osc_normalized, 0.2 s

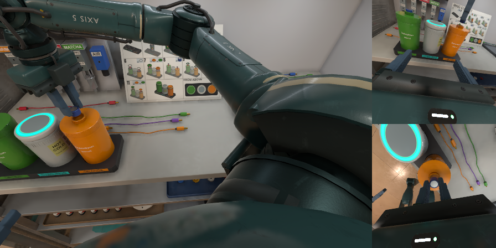R 504 -108 209, 0 0 -100, 37 -93 0, 22. L 433 127 127, 65 -73 -18, -75 -67 0, 105. Base. Head -48 46. Camera 84 -60 478, 47 -52 -72, -74 -67 0

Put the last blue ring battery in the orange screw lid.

[-0.002, -0.002, -0.087, 0.000, 0.000, 0.000, 0.76, 0.000, 0.000, 0.000, 0.000, 0.000, 0.000, -0.91, 0.000, 0.000, 0.000, 0.000, 0.000]
